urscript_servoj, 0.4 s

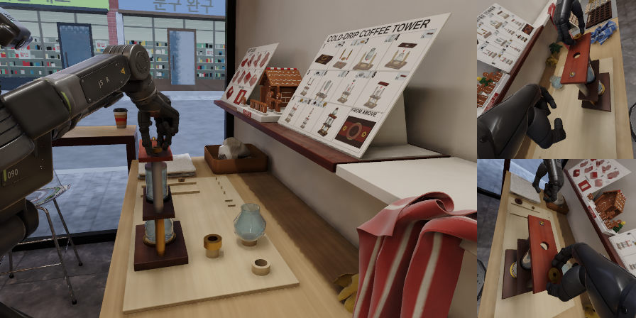R joints 111 33 -77 101 106 -71 3, 435 -12 1094, 0 -1 -100, 34 94 -1, 37, tips 15 21 124, 24 73 126, 6 73 126, -10 41 64, -21 39 58. L joints 146 77 -106 126 108 -74 17, 362 253 1094, 0 0 -100, -82 57 0, 11, tips 17 -28 107, 17 -65 108, 7 -43 74, -10 -40 66, -22 -39 59. Torso joints 235. Base. Camera 642 -771 1281, 0 96 -27, 100 1 2
servoj([1.9391, 0.5702, -1.3511, 1.7709, 1.8481, -1.2349, 0.0526]) # right
rq_move(157) # right
set_thumb([0.015, 0.021, 0.124]) # right
set_index([0.024, 0.073, 0.126]) # right
set_middle([0.006, 0.073, 0.126]) # right
set_ring([-0.010, 0.041, 0.064]) # right
set_little([-0.021, 0.039, 0.058]) # right
servoj([2.5404, 1.3455, -1.8505, 2.2045, 1.8870, -1.2958, 0.3038]) # left
rq_move(226) # left
set_thumb([0.017, -0.028, 0.107]) # left
set_index([0.017, -0.065, 0.108]) # left
set_middle([0.007, -0.043, 0.074]) # left
set_ring([-0.010, -0.040, 0.066]) # left
set_little([-0.022, -0.039, 0.059]) # left
set_torso([0.235])
set_base([0.000, 0.000, 0.0000])

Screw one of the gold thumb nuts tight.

servoj([1.7824, 0.3522, -1.1681, 1.3715, 2.1504, -1.6659, -0.9172]) # right
rq_move(189) # right
set_thumb([0.015, 0.027, 0.124]) # right
set_index([0.024, 0.065, 0.126]) # right
set_middle([0.006, 0.066, 0.126]) # right
set_ring([-0.010, 0.040, 0.066]) # right
set_little([-0.021, 0.039, 0.060]) # right
rq_move(225) # left
set_thumb([0.017, -0.028, 0.106]) # left
set_little([-0.021, -0.039, 0.059]) # left
set_base([0.000, 0.000, -0.0005])
